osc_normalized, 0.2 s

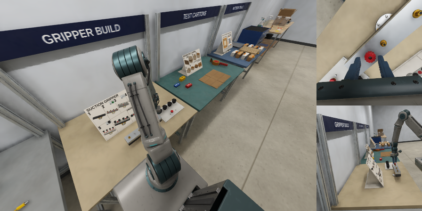R 385 -216 139, 0 0 -100, 63 77 0, 40. Base. Camera -18 97 826, 51 -46 -73, -67 -74 0

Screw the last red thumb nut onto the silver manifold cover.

[0.032, -0.133, 0.082, 0.000, -0.001, 0.283, 0.28, 0.000, 0.000, 0.000]
